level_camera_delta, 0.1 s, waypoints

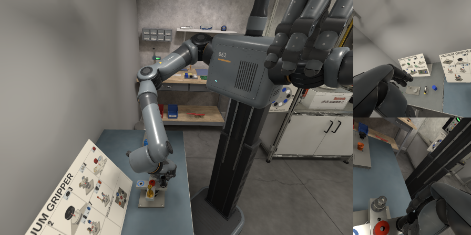R -30 585 477, -1 100 0, 70 0 72, 18, tips 17 29 124, 25 64 125, 6 63 125, -13 41 67. L 180 41 262, 0 100 0, 74 0 67, 96, tips 17 13 122, 29 -106 123, 6 -107 125, -18 -107 121. Base. Camera 700, 2 51 86, 100 -4 0

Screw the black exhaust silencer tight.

R500500500500527500483t501512496i500495498m500497498r500500497 L499500501500500500500 B500500500
